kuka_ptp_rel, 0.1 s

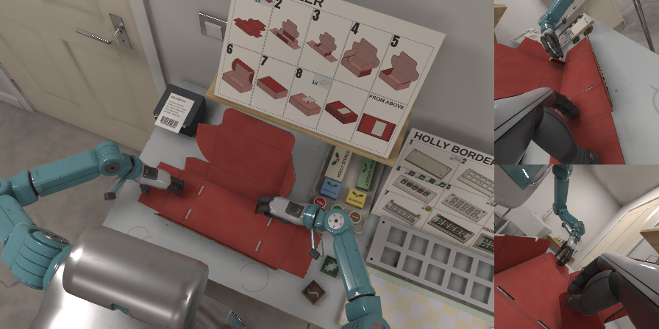R joints 44 39 -57 86 121 -53 -82, 434 -74 920, 0 53 -85, -1 85 53, 5, tips 15 37 124, 21 57 125, 4 58 126. L joints 22 59 -39 116 73 -53 -31, 374 223 877, 1 0 -100, -41 91 0, 71, tips 16 -4 125, 21 -90 125, 4 -90 125. Torso joints 361. Base. Camera 24 -215 2281, 35 17 -92, 44 -90 0

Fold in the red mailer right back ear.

R: PTP_REL {A1 0.08, A2 -0.22, A3 -0.02, A4 -0.26, A5 -0.04, A6 -0.04, A7 -0.03}
L: PTP_REL {A1 0.01, A2 -0.01, A3 -0.01, A4 0.03, A5 -0.04, A6 -0.02, A7 0.05}
L: GRIP(73.1)
